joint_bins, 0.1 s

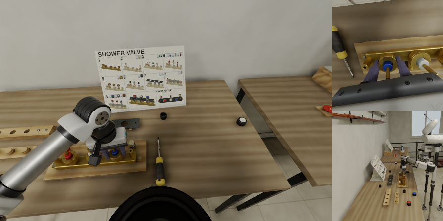R joints -98 86 80 140 85 100 131, 509 151 69, -1 1 -100, -12 99 1, 45. Torso joints 588. Base. Head -6 47. Camera 250 -8 559, 68 -7 -73, -10 -100 0

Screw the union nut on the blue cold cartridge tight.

127 129 130 128 129 126 131 81 130 128 128 128 128 128
